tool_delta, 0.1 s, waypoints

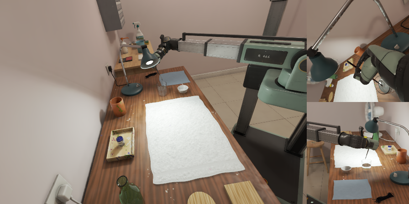R -47 346 856, 4 22 -97, -95 30 3, 0, tips 18 35 107, 19 51 108, 7 45 63, -10 43 56. Camera 567, -8 58 81, 99 14 0

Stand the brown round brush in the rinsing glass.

R500508495501503505500t500506497i501495497m500500500r500500500
